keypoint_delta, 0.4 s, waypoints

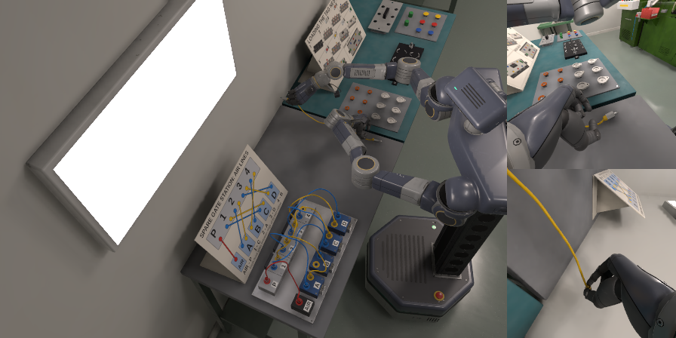R -3 1527 1371, -73 57 37, -47 -2 -88, 0, tips 15 35 124, 16 57 125, 7 44 65, -10 42 58, -22 41 53. L 321 1596 1208, 43 88 -20, -43 0 -90, 8, tips 17 -31 106, 18 -64 108, 6 -44 74, -10 -40 66, -22 -39 60. Base. Camera 1633, -9 83 55, 99 11 0

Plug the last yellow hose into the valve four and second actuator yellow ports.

R499446500499499495503499503t501506498i501494498m500501500r500500500l500500500 Lt500501500i500500500m500500500r500500500l500500500 B500500500
